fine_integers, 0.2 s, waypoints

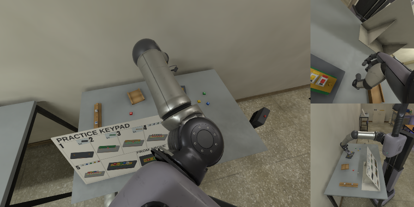R 360 -405 64, 0 -1 -100, -44 90 -1, 17, tips 14 19 90, 14 60 91, 6 36 62, -8 34 55. Base. Head -50 60. Camera 95 -54 677, 33 -38 -86, -76 -65 0
36012,-40468,6383,-7015,30586,-94,1674,1354,1869,9042,1398,5976,9150,554,3628,6191,-797,3371,5514,0,0,0,-8648,10386

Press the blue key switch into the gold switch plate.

38890,-33677,6392,-3922,31188,39,1689,1368,1838,9020,1401,5970,9154,555,3632,6186,-799,3371,5481,11,-2,3,-8648,10377
